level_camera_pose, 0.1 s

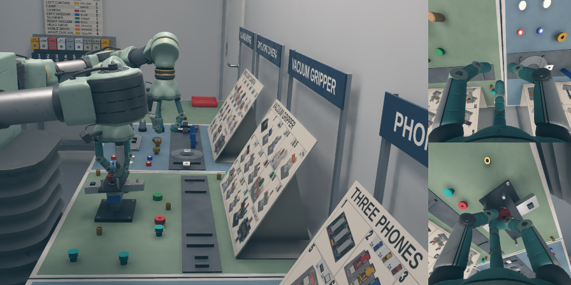R -224 410 1077, 1 100 -1, -50 1 86, 7, tips 0 -11 146, -10 6 136, -9 -8 142. L -138 374 1405, 0 100 0, -50 0 87, 35, tips 0 25 147, 23 -13 146, -22 -13 146. Base. Camera 523, 1 28 96, 100 -4 0
R444602519501600499450501586007t500500500i500500500m500500500 L466593601500600500450500587035t500500500i500500500m500500500 B500500500

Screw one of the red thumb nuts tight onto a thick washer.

R443603520500600499439500579013t500490500i524508509m491513503 L466594601500600500450500587036
